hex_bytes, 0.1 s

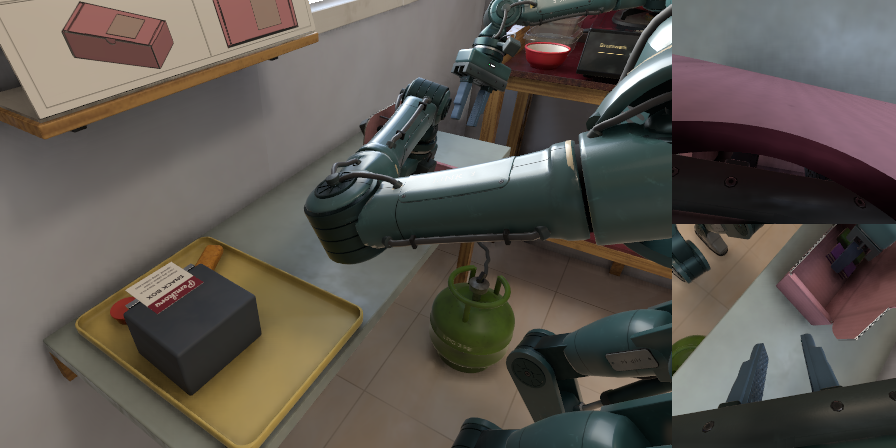R 259 355 881, -32 85 -42, -85 -46 -26, 36. L 103 452 707, -16 98 13, 63 0 78, 35. Base. Camera 475, -1 58 82, 100 2 0

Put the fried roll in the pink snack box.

800800800800800800ACF8027FE7B2800800800AEF800800800
